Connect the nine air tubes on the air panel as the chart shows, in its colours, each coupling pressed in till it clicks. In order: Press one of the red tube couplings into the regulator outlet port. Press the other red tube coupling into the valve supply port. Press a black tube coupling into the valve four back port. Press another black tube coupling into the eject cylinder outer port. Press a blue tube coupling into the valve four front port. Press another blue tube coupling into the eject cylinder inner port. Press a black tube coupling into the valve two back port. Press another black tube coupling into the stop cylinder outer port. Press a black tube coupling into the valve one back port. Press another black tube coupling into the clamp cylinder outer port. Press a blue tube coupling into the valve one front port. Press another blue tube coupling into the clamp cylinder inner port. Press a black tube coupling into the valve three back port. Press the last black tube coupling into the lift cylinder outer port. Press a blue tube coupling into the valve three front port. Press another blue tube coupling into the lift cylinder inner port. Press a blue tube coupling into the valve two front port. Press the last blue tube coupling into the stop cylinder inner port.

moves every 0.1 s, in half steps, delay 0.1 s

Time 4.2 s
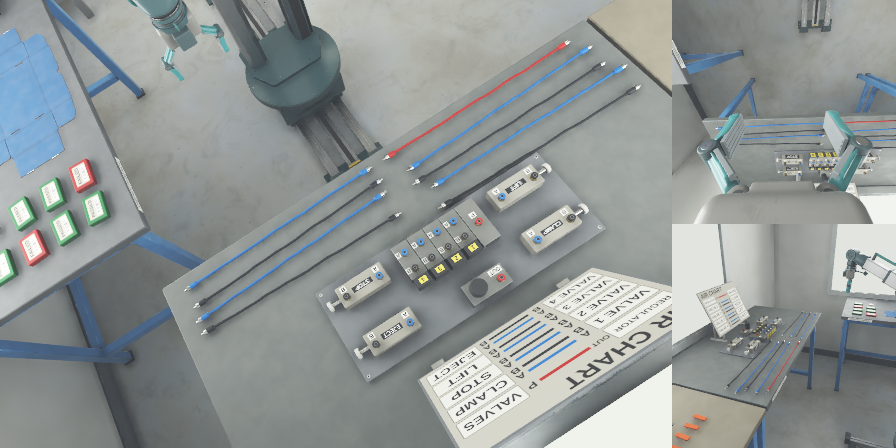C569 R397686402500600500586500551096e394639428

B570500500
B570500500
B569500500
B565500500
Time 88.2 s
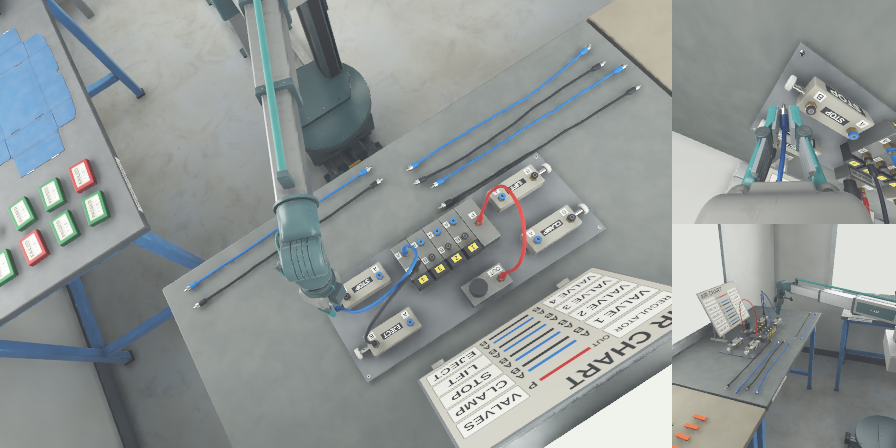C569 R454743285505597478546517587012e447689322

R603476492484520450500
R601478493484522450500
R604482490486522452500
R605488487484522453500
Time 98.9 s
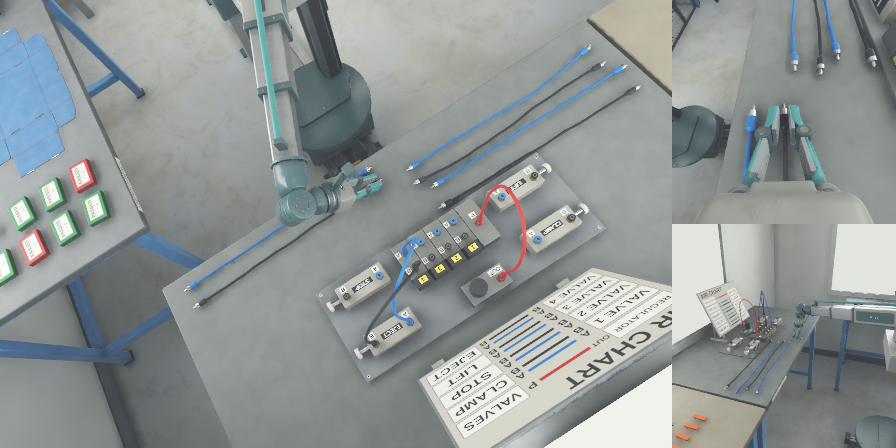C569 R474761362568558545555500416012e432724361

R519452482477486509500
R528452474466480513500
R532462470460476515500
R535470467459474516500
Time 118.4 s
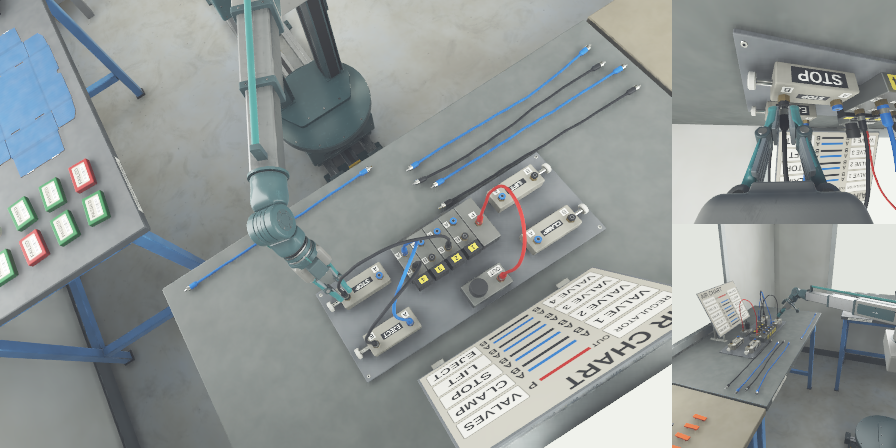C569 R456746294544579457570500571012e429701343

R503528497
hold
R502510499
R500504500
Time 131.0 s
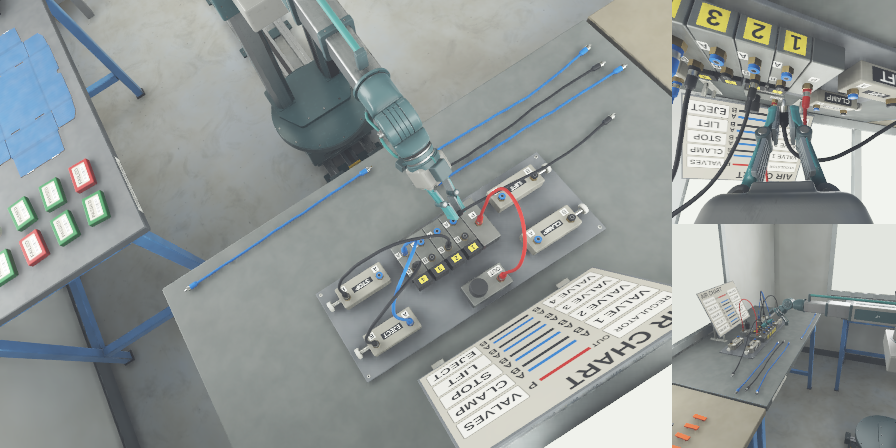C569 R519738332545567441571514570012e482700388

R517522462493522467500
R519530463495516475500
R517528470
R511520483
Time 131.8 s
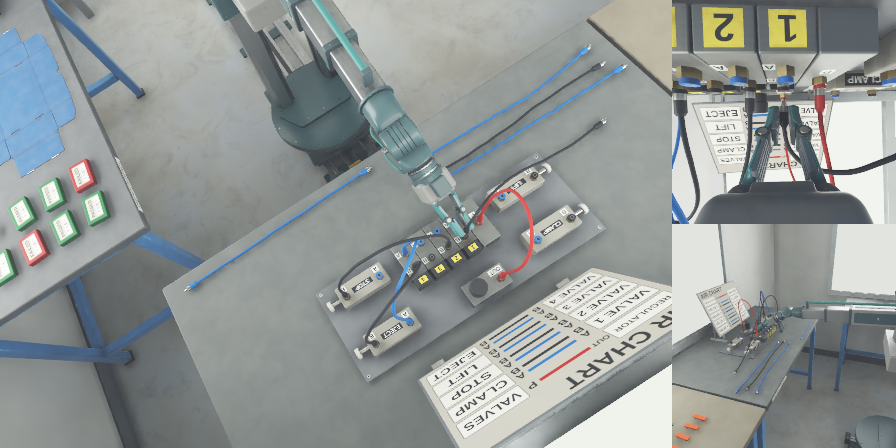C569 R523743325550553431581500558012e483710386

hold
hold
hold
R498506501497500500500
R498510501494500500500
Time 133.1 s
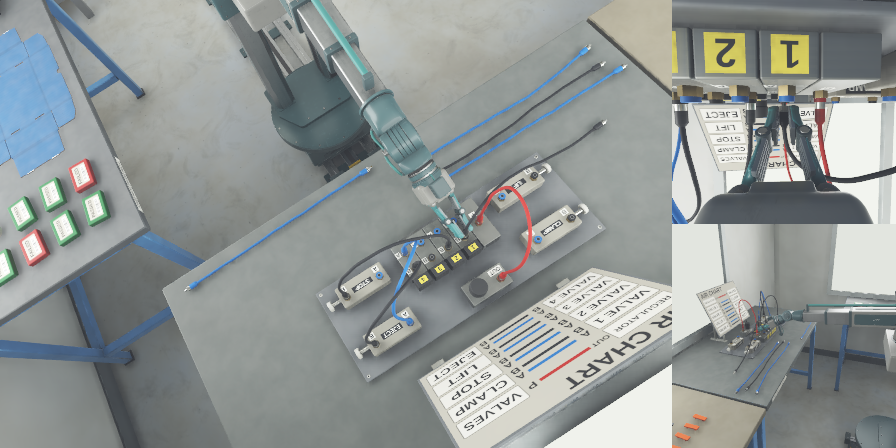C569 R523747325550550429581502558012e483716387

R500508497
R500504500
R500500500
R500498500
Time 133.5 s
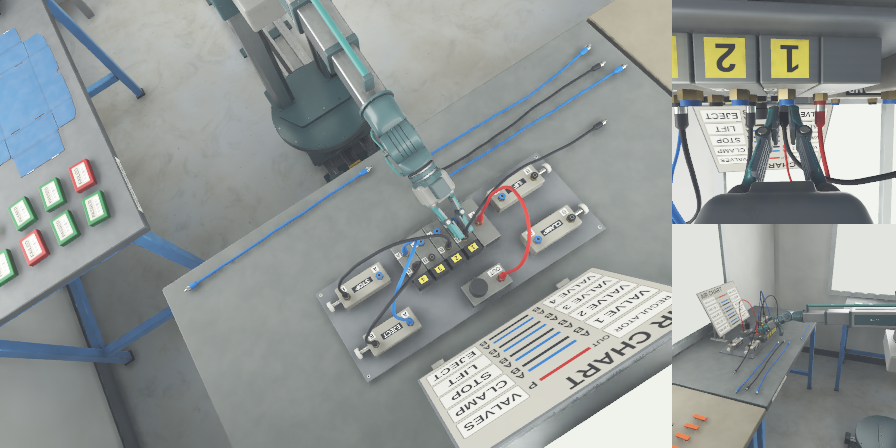C569 R523747325550550429581502558012e483716387

hold
hold
hold
hold
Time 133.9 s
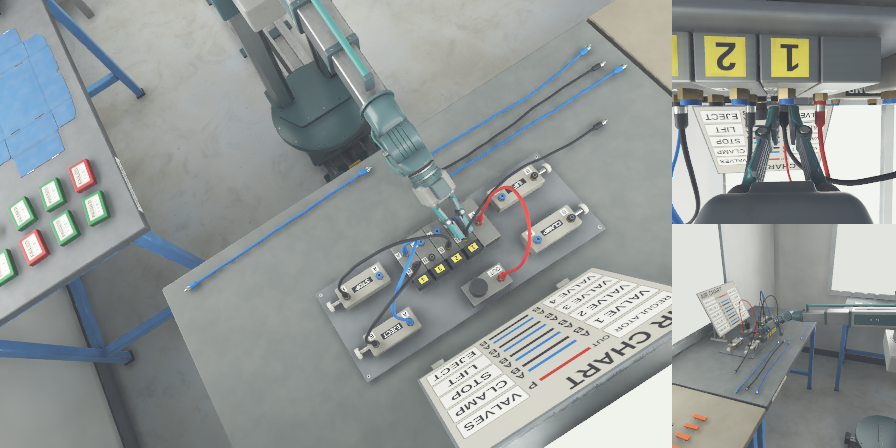C569 R523747325549551429581502558012e483716387

hold
R498496501
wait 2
R498496501500500500514
R498496501500500500509
hold
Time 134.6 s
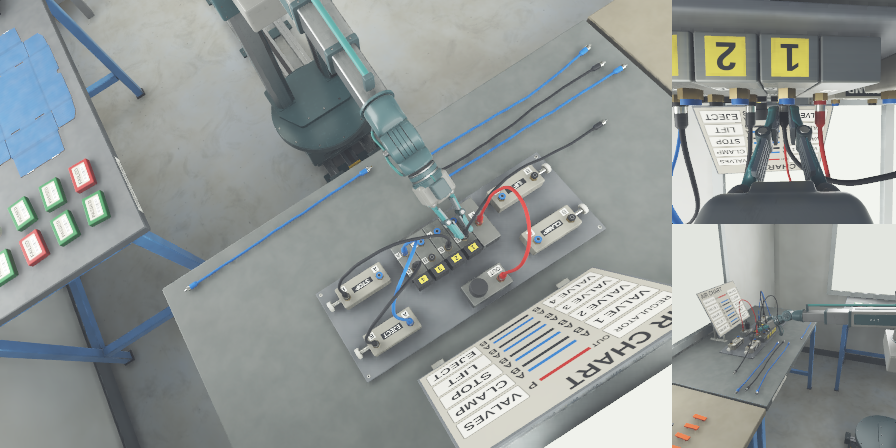C569 R523747325549551430581502558012e483715387

hold
hold
hold
R498498504
R495492510
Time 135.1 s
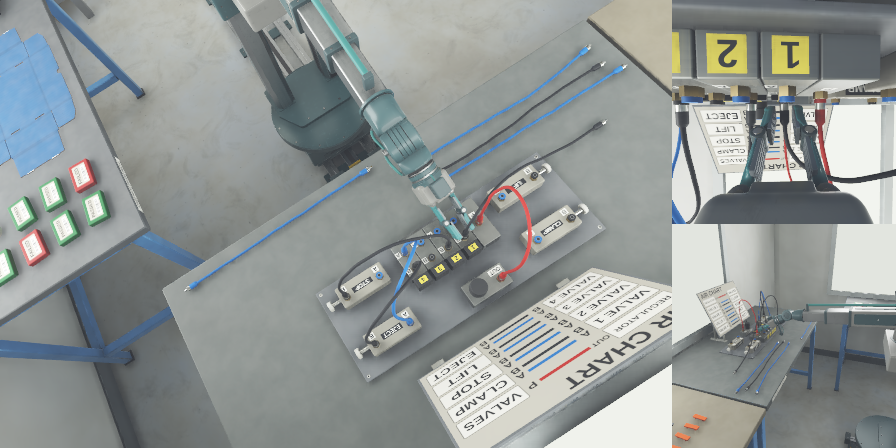C569 R523747325549551430581502558021e483715387

R492484525504502499500
R491472545513506497500
R496468561522510495500
R508470569533514493500
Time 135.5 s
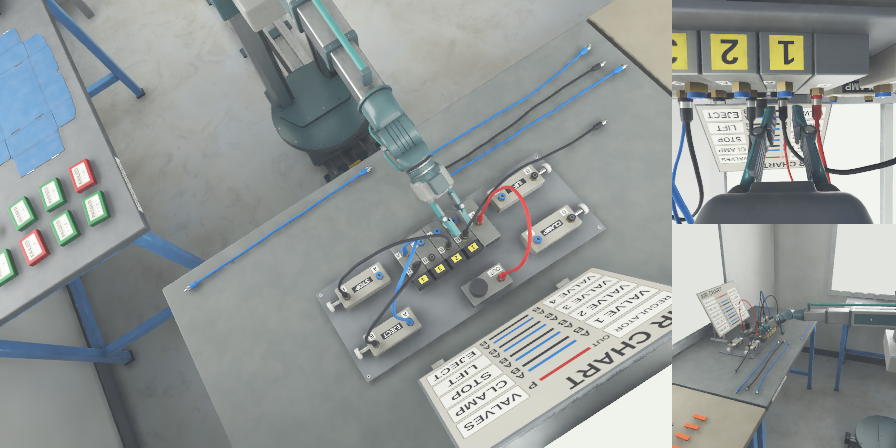C569 R522745328549552430582501558021e482713390

R521478566540518492500
R533486561546520492500
R542492556546522492500
R545496551546522492500
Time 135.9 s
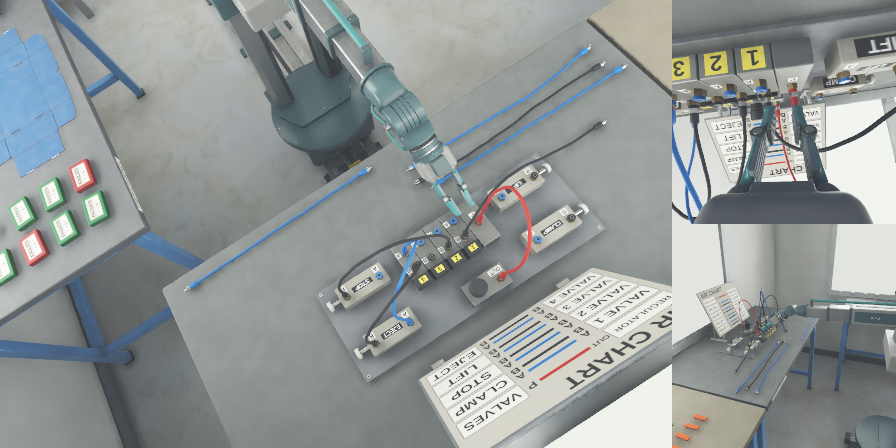C569 R524741338546563437586487550021e485704395

R548498548546522492500
R551498548549520493500
R553500547549520493500
R556500547549520493500
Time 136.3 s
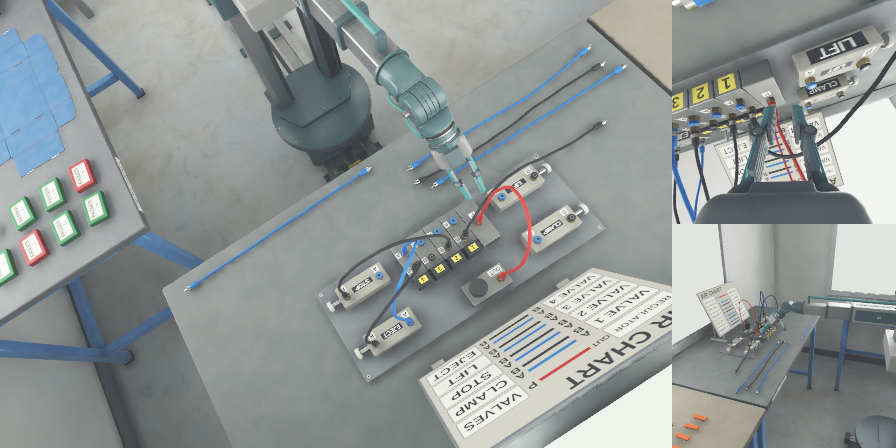C569 R531740346542575449590473534021e493697396

R557500546549520493500
R557500546547520494500
R560502546547520494500
R562502545547522494500
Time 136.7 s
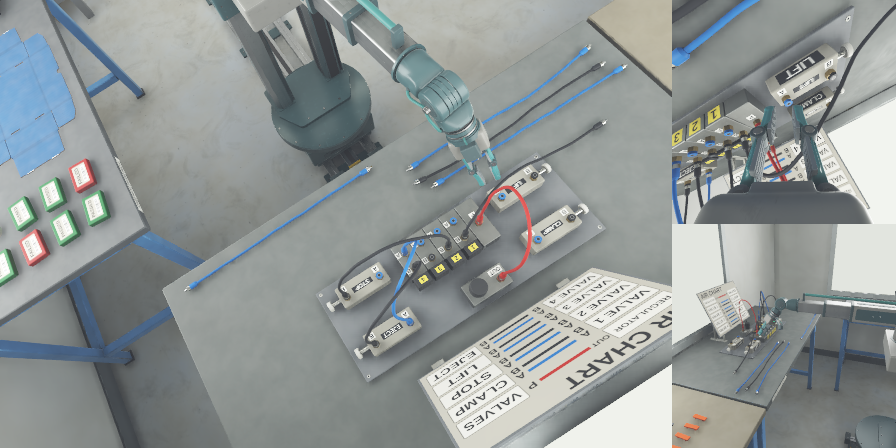C569 R539740353540585466592463516021e502693393

R563502544549522493500
R563502544549522493500
R566502544549520493500
R566504544547520494500
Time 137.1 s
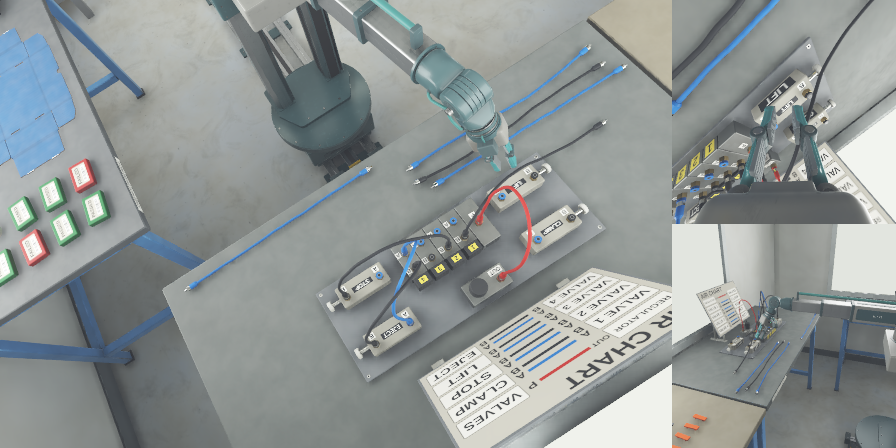C569 R549741360540590483591459495021e511691390

R566504541547520494500
R565506539547520494500
R566506538547520494500
R566506538547522494500
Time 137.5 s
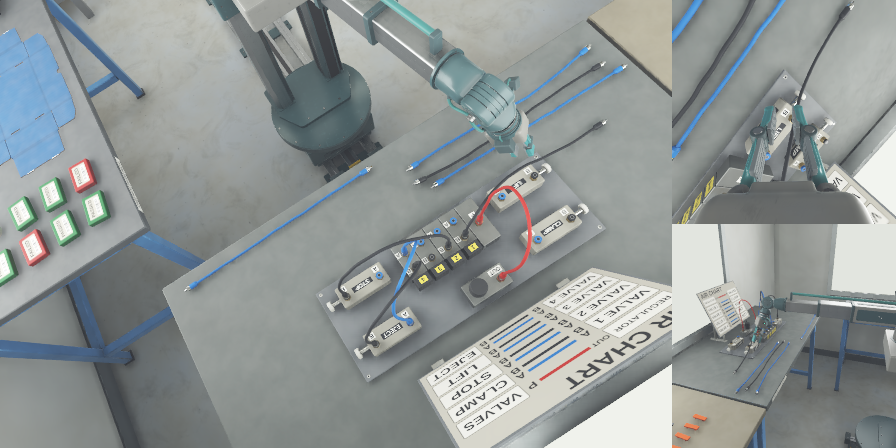C569 R559741367542591502588460475021e519691385

R567508535549522496500
R565508534549522496500
R566510531549520496500
R566512531549520496500
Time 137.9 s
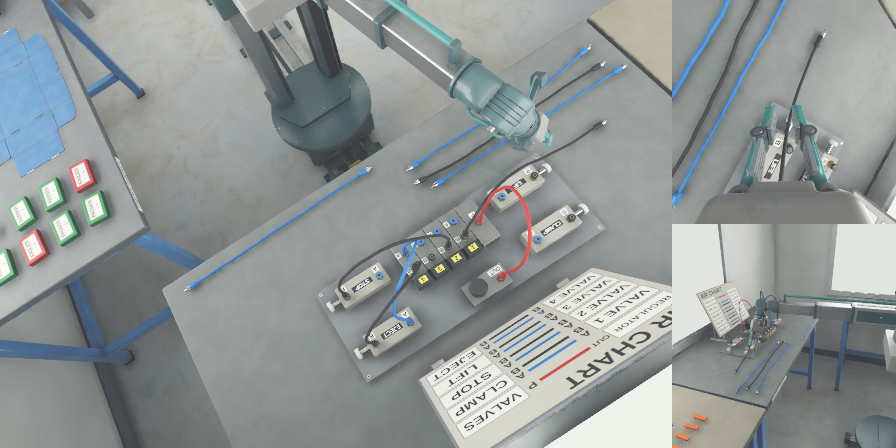C569 R569742373545587520583467455021e527694381

R566512528550520494500
R567512527547520494500
R567516527547520494500
R567520527547520494500
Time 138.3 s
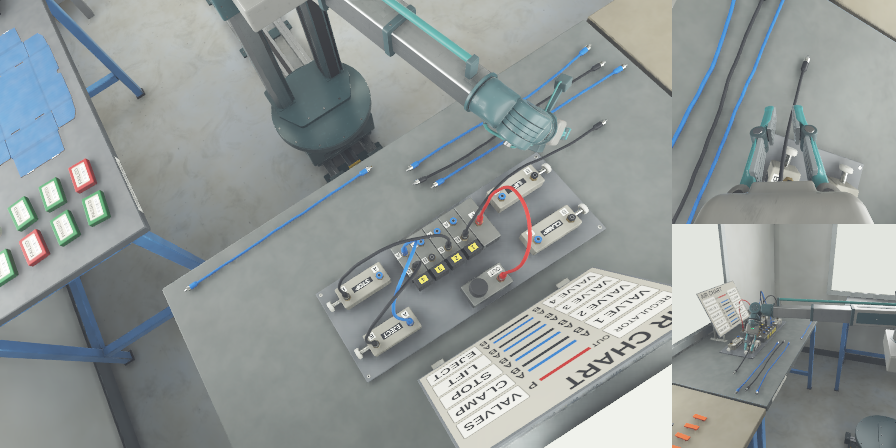C569 R579744377550579536576479439021e534699376

R564524527546518495500
R559530526541516496500
R549534524531514497500
R535532517521510498500
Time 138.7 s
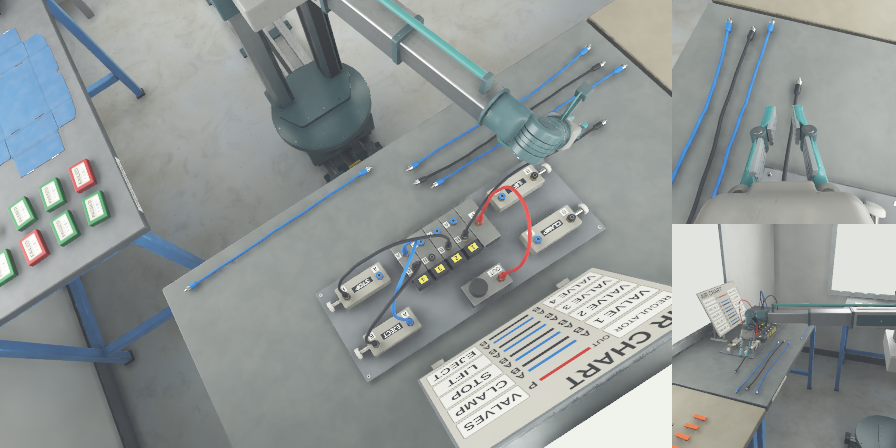C569 R589748382556567548569493428021e541708373

R522526510
R512516505
hold
R501502502
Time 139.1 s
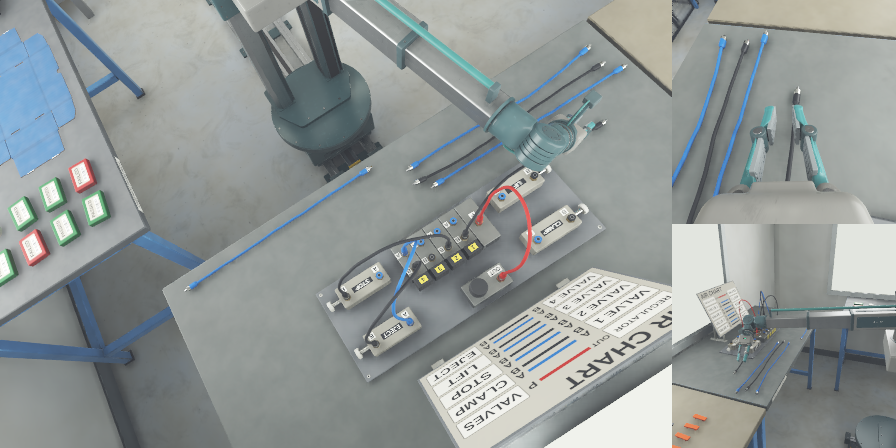C569 R594752384559562552566500425021e544715373

hold
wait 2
R507502502500502500500
R514504504501506502500
R530510511500512503500
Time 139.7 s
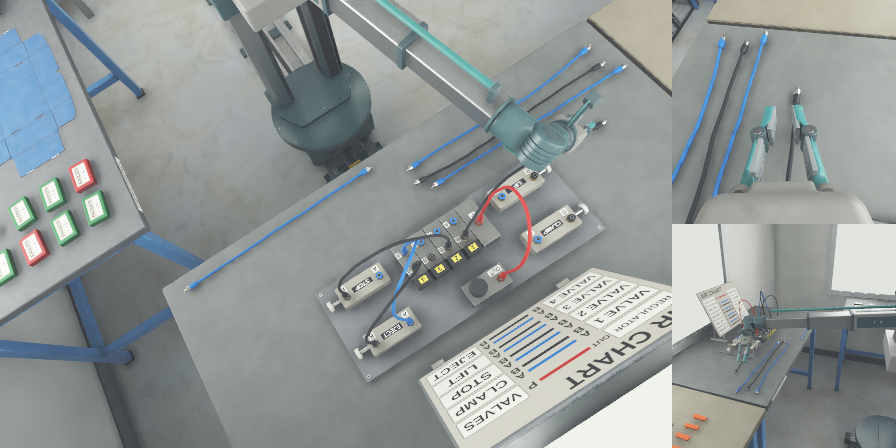C569 R594752384559562552566500425021e544715373

R544516515500518503500
R555524519498524501500
R557532518498524501500
R546536514498522501500
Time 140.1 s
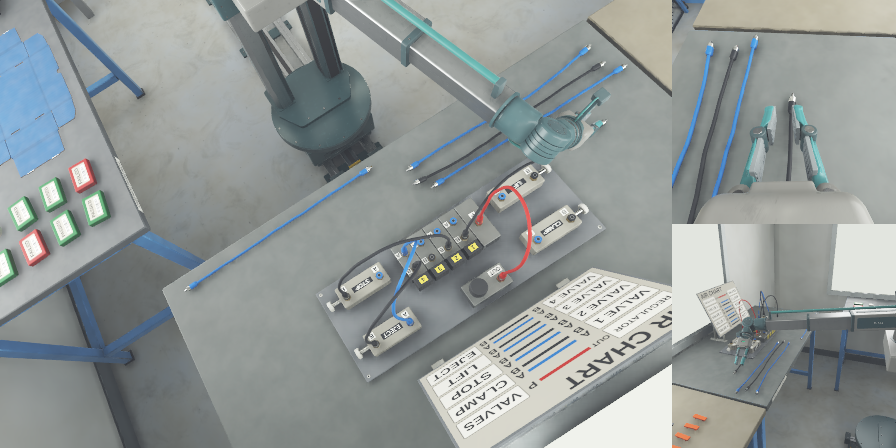C569 R600754386562562547560500420021e547717377

R535536510498516501500
R521530506
R511522504
R504514502
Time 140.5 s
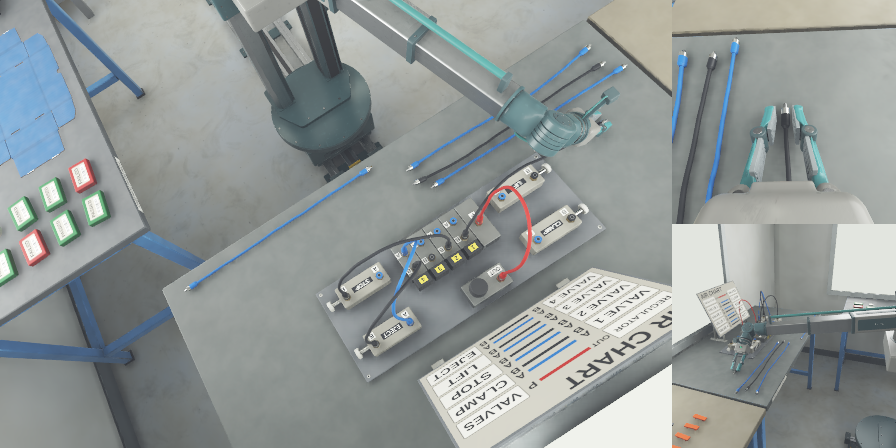C569 R606760388566563540552500415021e551721382

R501508502500502500500
hold
hold
hold
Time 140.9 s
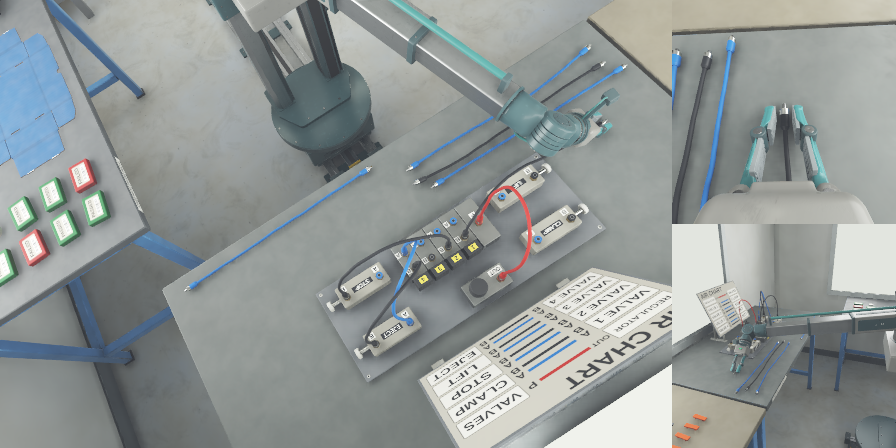C569 R607761388567563540551500414021e551722383

R500504500500500500490
R500504500500500500490
R500504500500500500490
hold
R500504500500500500493
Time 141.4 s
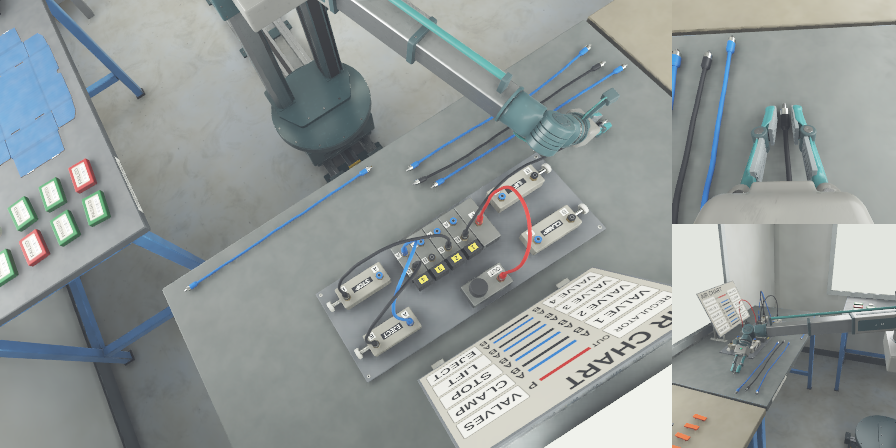C569 R607761388567563540551500414014e551722383

R500504500500500500494
R500504500500500500494
R500504500500500503494
R502502499
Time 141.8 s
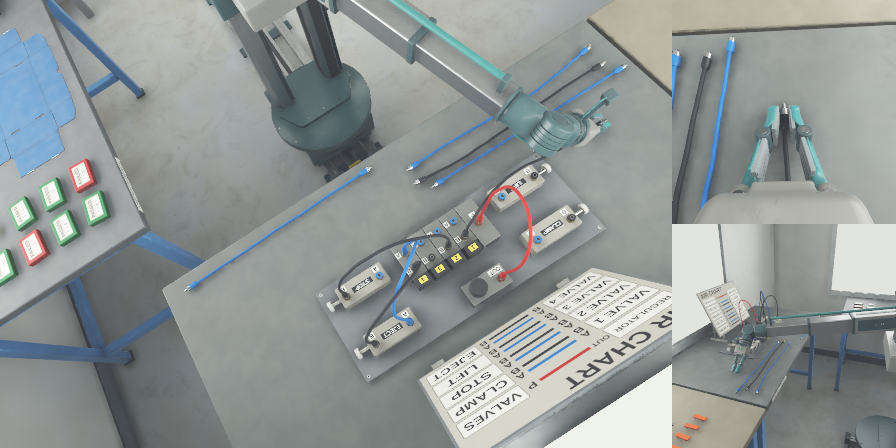C569 R607761388567562539551500414012e551723383

R502496499498498501500
R500486497498498501500
R496472493494496502500
R491458486488492505500
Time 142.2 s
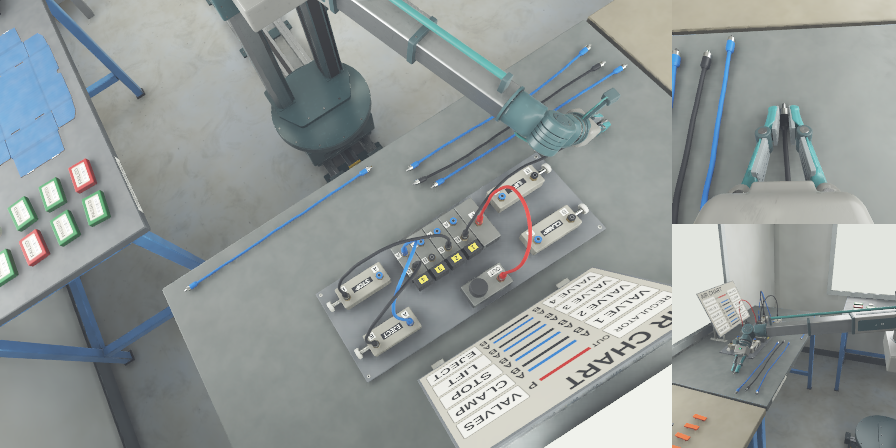C569 R607761388567563540551500414012e551722383

R485454479480486507500
R481458471472482510500
R480466467468478512500
R479472463465478514500
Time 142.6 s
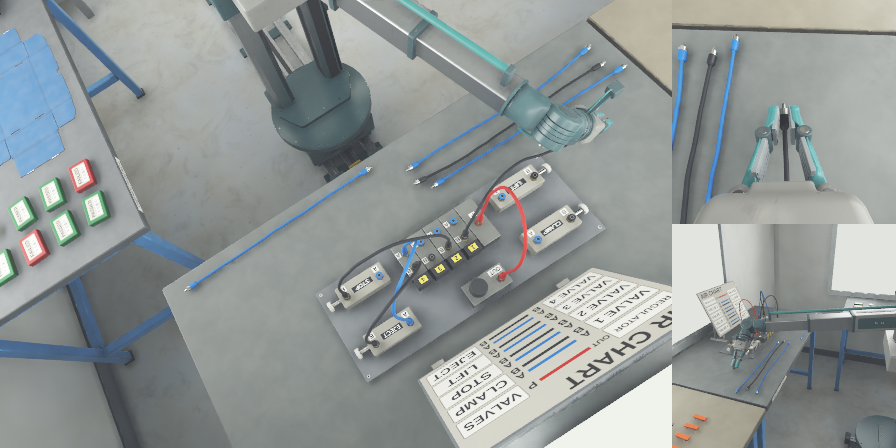C569 R605755386562569538556494417012e552714381

R476478463463476515500
R475482461463476515500
R476484463465478514500
R479488466469480513500
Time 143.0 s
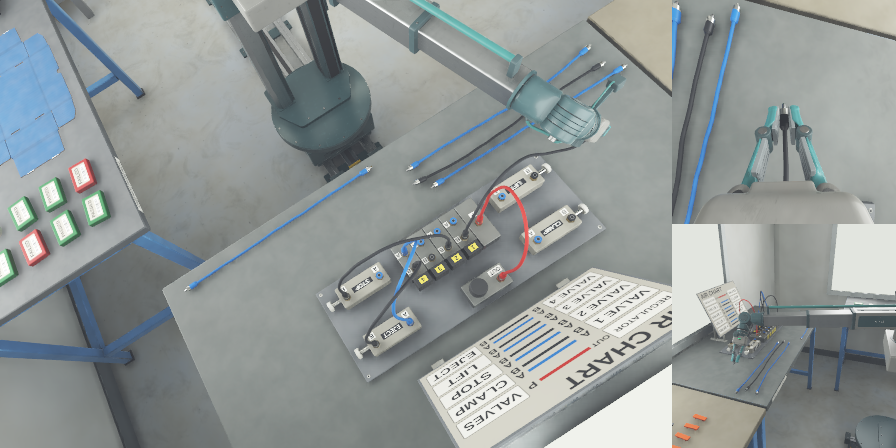C569 R602751380553579530566484427012e554705380

R486492475477486509500
hold
hold
hold
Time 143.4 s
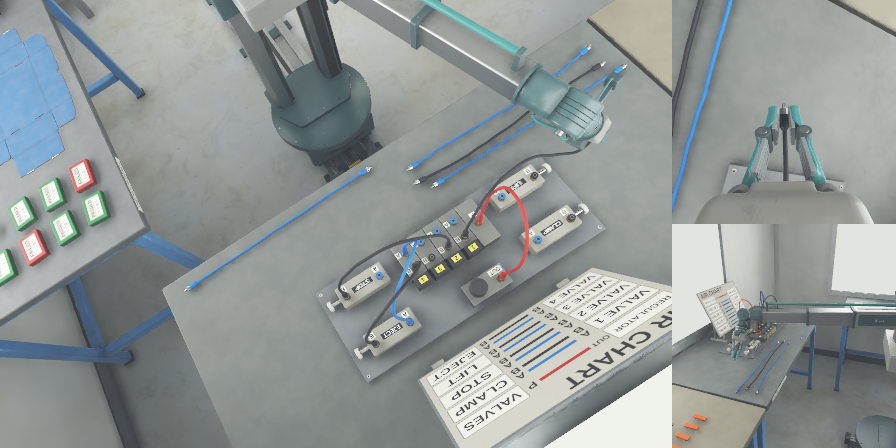C569 R599749375546586523574478436012e555700379

hold
hold
hold
R500502500
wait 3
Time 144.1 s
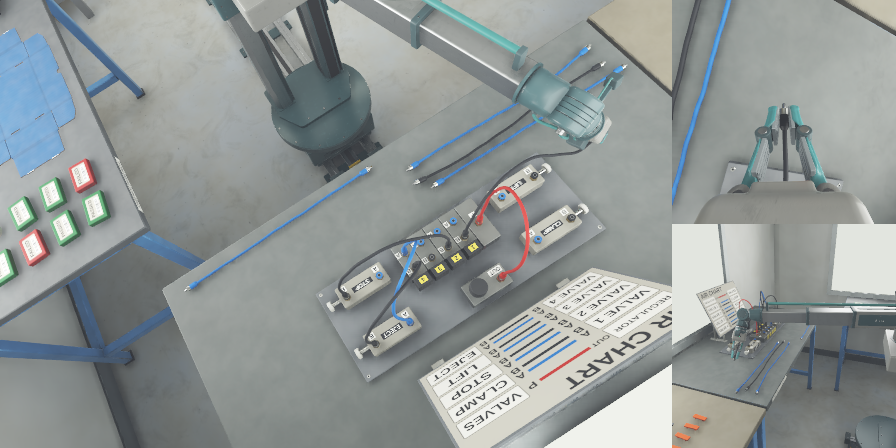C569 R599749375545586523574478436012e555700380

hold
R492496488490492503500
R485494476478484508500
R477488464468478514500
R474488457462474517500
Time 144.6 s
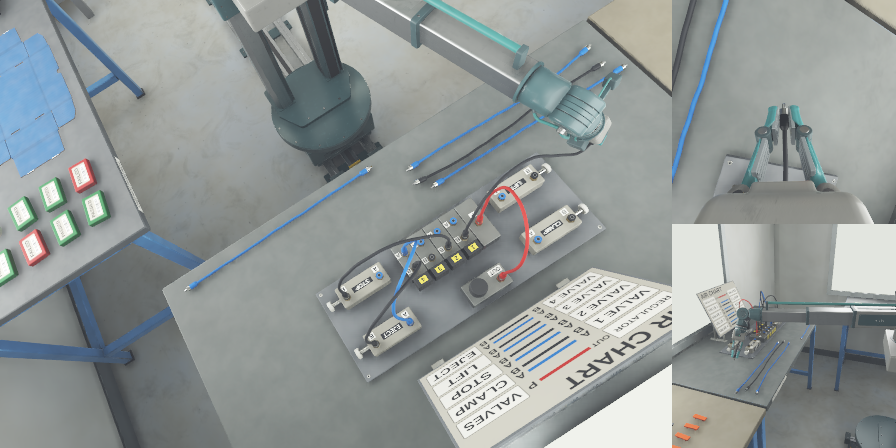C569 R598749373543588519577475441012e555699379

R471486454457474518500
R470484449456472519500
R470482449456472519500
R469480448456472519500
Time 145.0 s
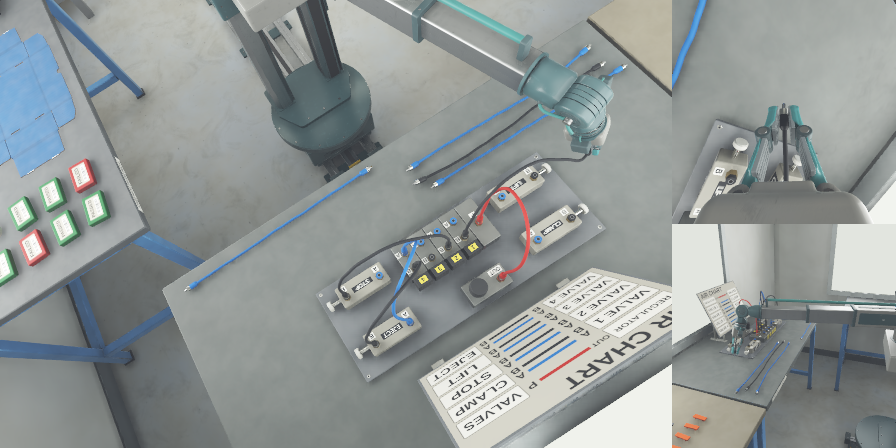C569 R593747366533594504587472459012e557694380

R470480449457472518500
R470480449457472518500
R470480449457470518500
R472480448456470519500
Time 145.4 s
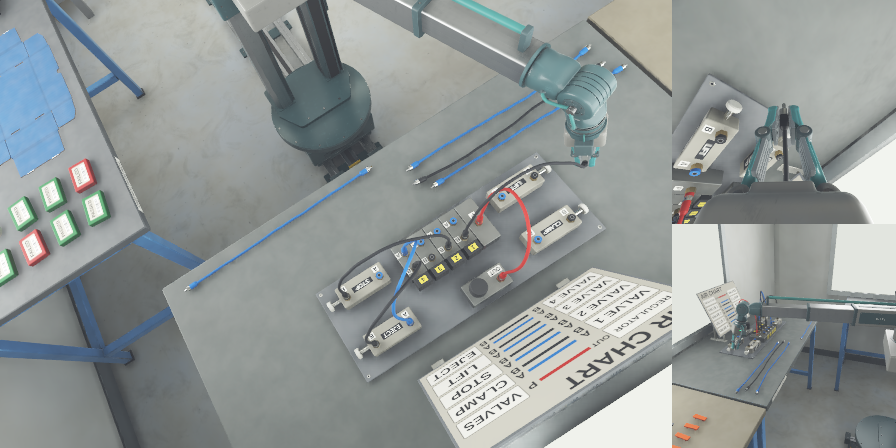C569 R589744358524596487594473479012e557690382

R472480448456472519500
R473480449456472519500
R473480449456472519500
R473482447457472518500
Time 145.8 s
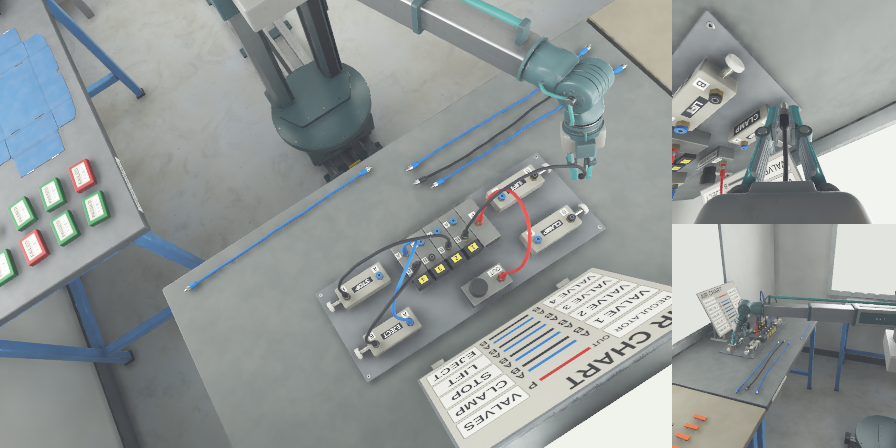C569 R585741350519593468598480500012e556689385

R473486444457472518500
R475492440457472518500
R481504437462474517500
R487514438466478516500
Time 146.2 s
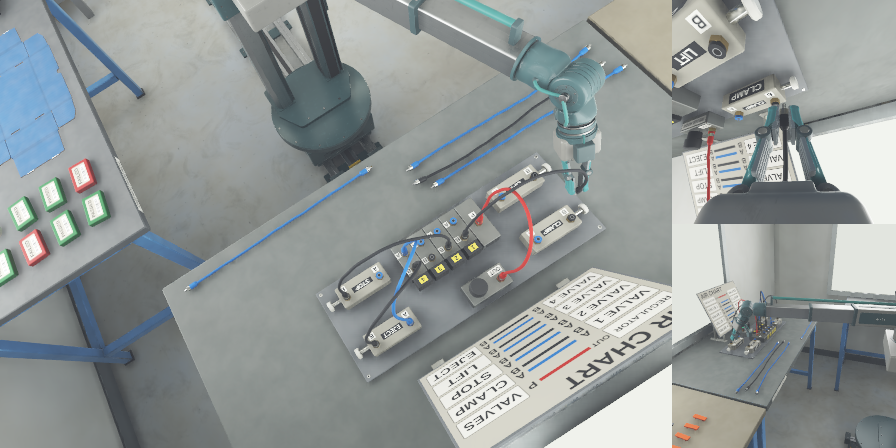C569 R581739341516585450598491518012e553691386

R493522446477484509500
R499524459485490507500
R501516476
R502510487
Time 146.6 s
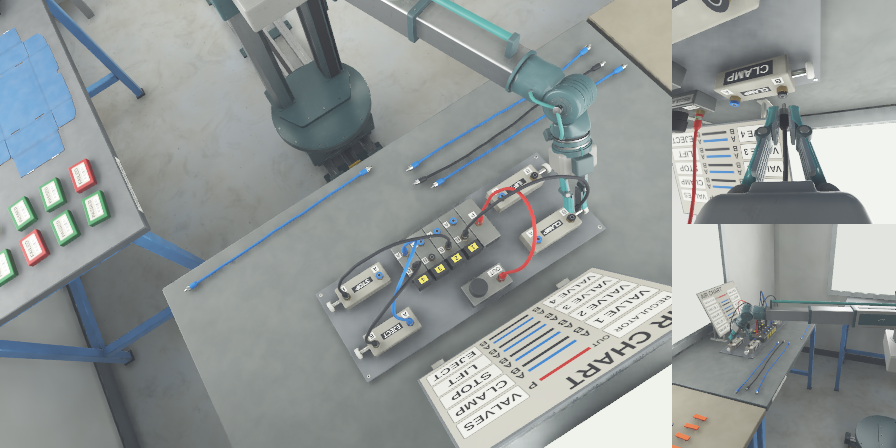C569 R580742333517579441596500527012e552696384

hold
hold
R500500500
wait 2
R498506501
R498512501
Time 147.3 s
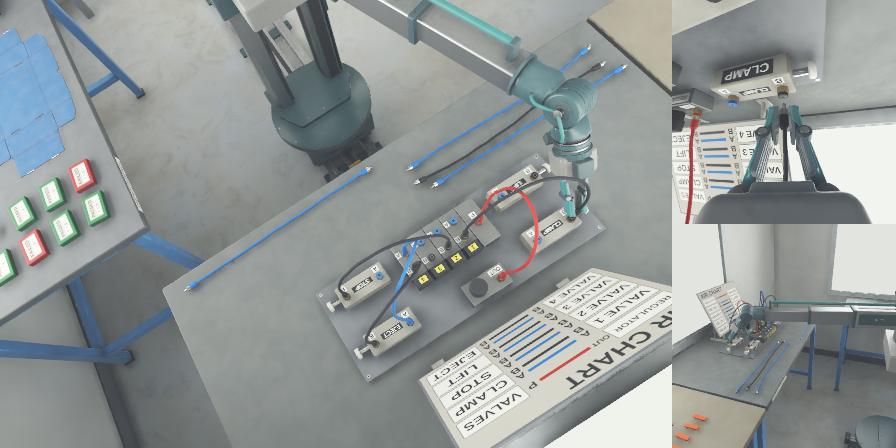C569 R580743332516579441596501527012e553698383

R498516501
R500518500
R502520499
R500524497
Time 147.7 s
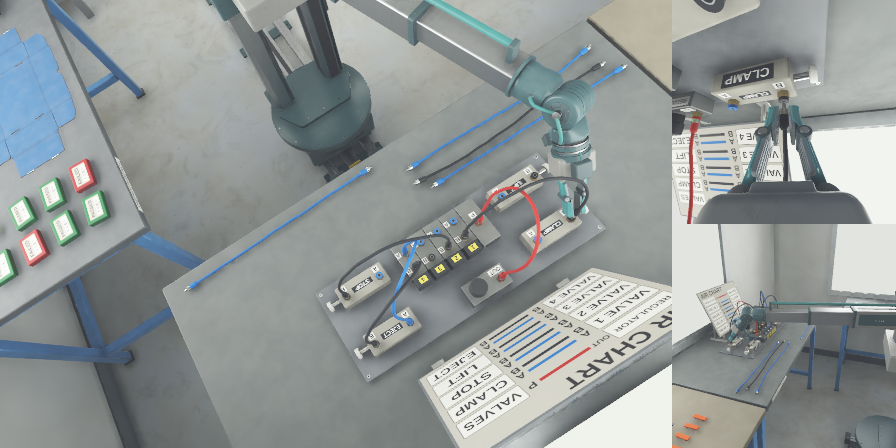C569 R580744332516579441596501527012e552699383

R502526496
R502530496
R502528496
hold
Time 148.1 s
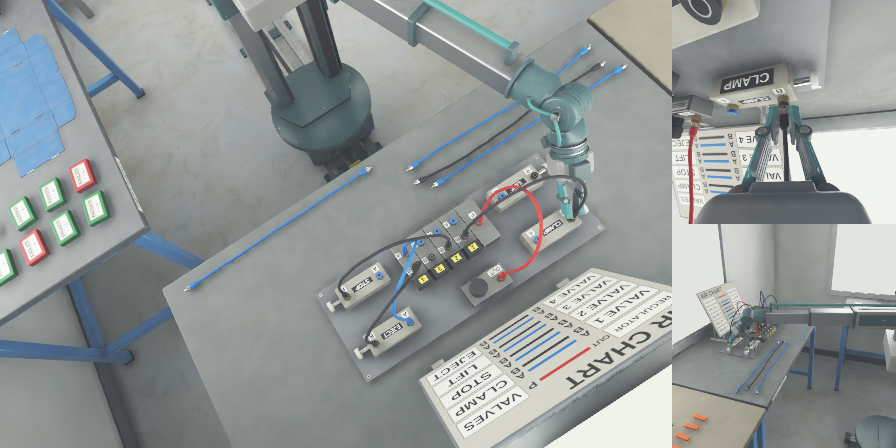C569 R580746332517578440596500527012e552702383

R502510499
R500502500
R500498500
R500496500
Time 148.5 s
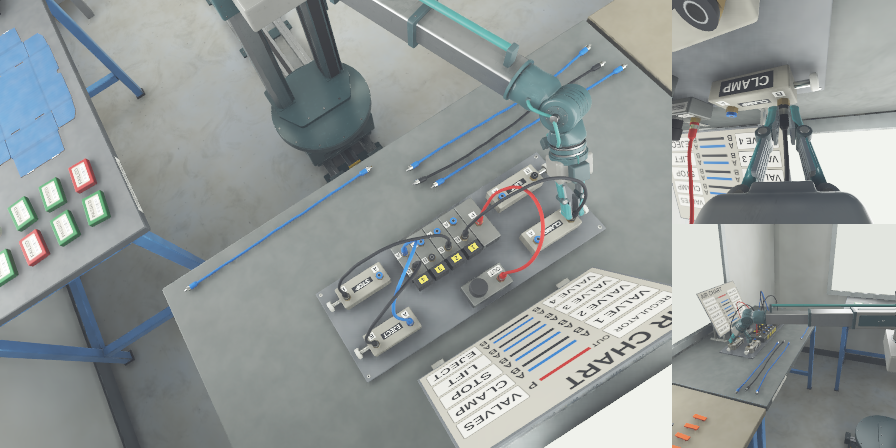C569 R580747332517578440596500527012e552703383

hold
hold
hold
hold
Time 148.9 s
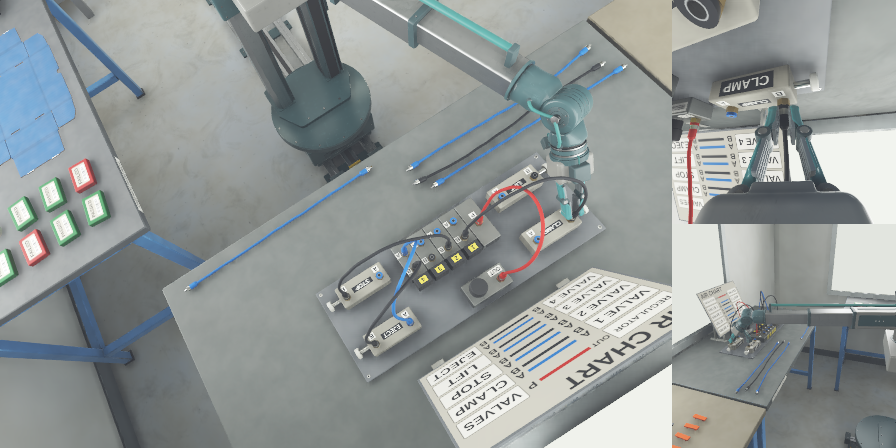C569 R580747332516579441596500527012e552702383

R501496502499500498515
R500496503499500498509
hold
hold
R500502500
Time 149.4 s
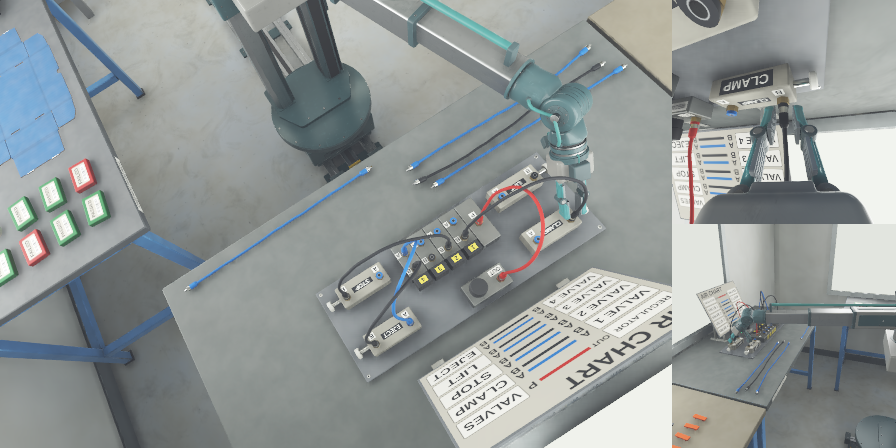C569 R580747332517579441596500527021e552702383

hold
R498498504
R496492511501500502500
R489484525501498504500
R481474542503492510500
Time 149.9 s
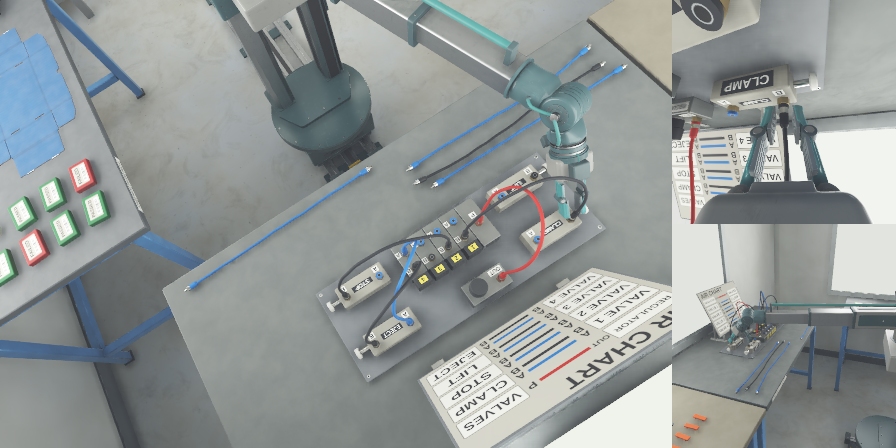C569 R580746333517579441596500527021e552701384

R471472553507486518500
R464476557509480526500
R459484550513474534500
R458492541514472538500
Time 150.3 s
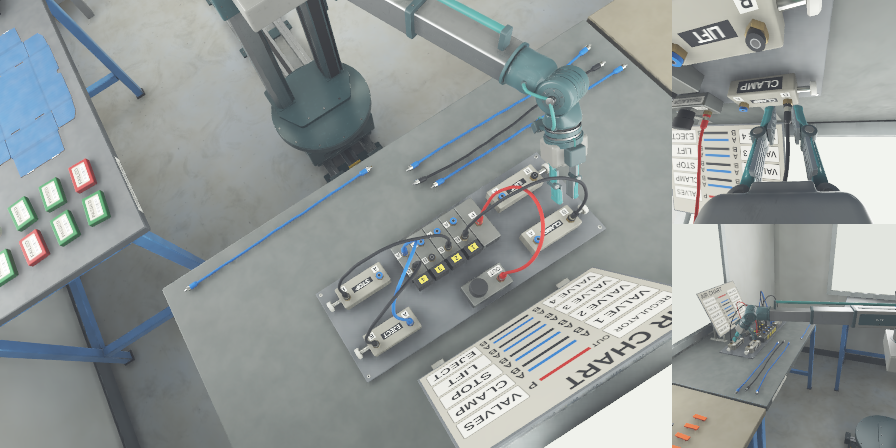C569 R575742341513582444594508534021e550697389

R459496532515470540500
R461502525515470540500
R461504522517470538500
R460506521517470538500
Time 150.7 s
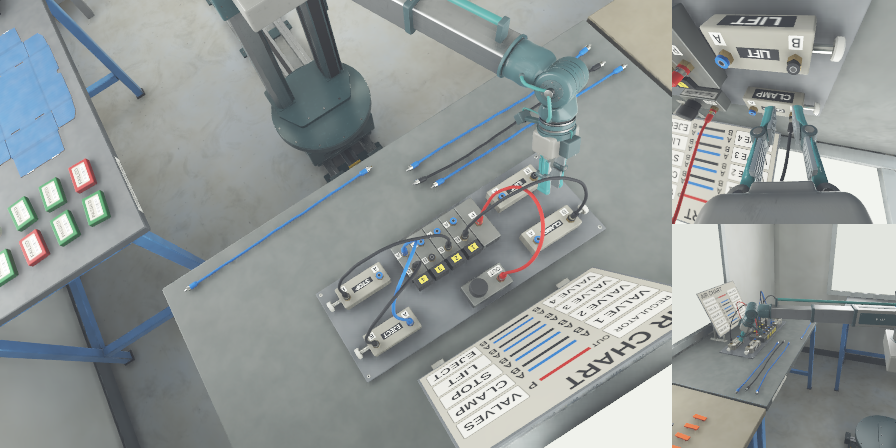C569 R569742346504588452583524550021e548693390

R460506521517470538500
R461506522515468540500
R461504522515468540500
R461504522515468540500
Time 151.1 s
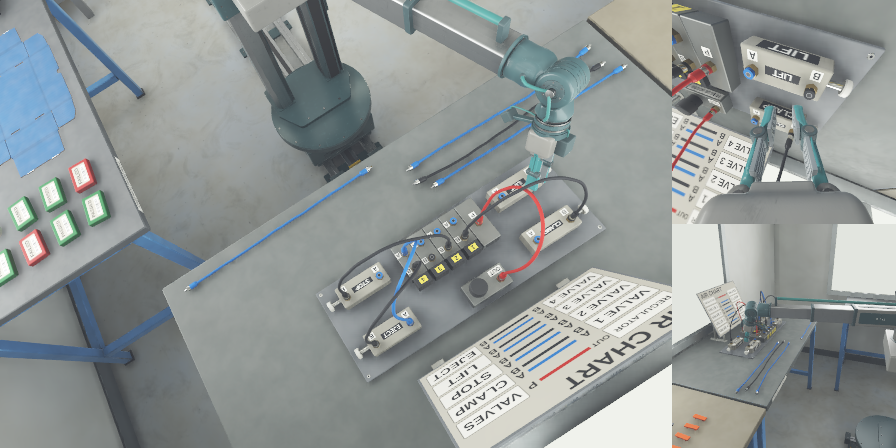C569 R563743349493591459568535565021e549692389

R461504522515470540500
R461504522515470540500
R461504522515470540500
R460502524517470538500
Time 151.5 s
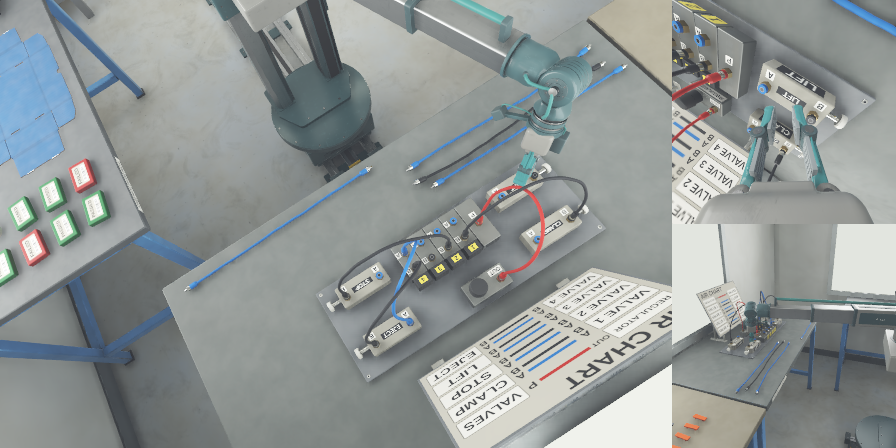C569 R557743353480591464548541578021e550692390

R460502524517470538500
R460502524517470538500
R460504524515470540500
R460504524516470541500
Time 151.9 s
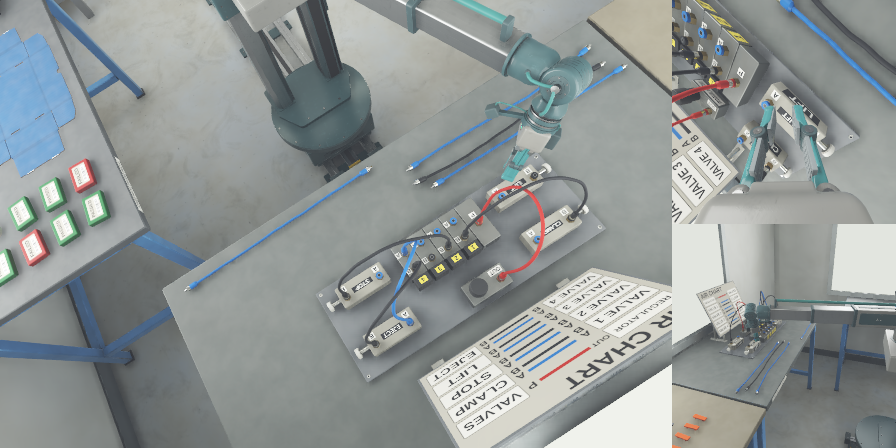C569 R550744356467589467526542587021e551694391

R460504524516470541500
R460502524518470540500
R460504524517470538500
R458504522517470538500
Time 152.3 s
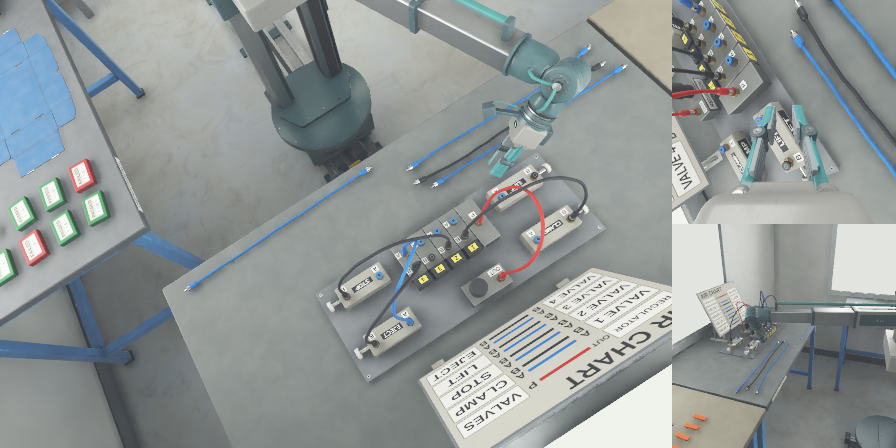C569 R544744360454583468502537593021e552697394

R460506521517470538500
R460506521517470538500
R460508521518472540500
R460508521518472540500
